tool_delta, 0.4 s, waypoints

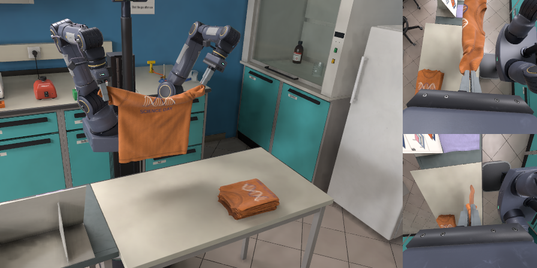R -338 460 1248, 16 98 8, -45 0 89, 4. L 38 437 1441, -44 87 -22, -45 -1 89, 3. Base. Camera 898, 3 43 90, 100 -6 0

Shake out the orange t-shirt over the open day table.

R498500500500500500502 L498500499500500500499 B500466499
